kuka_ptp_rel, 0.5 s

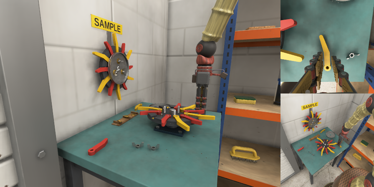R joints 42 28 40 87 0 25 -39, 436 -364 38, 0 0 -100, -5 -100 0, 22. Torso joints 317. Base. Camera 430 372 260, 39 -90 -21, -92 -39 0

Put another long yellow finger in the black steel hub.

PTP_REL {A1 0.01, A2 1.21, A3 0.30, A4 -0.71, A5 0.04, A6 -0.72, A7 -0.02}
GRIP(10.5)
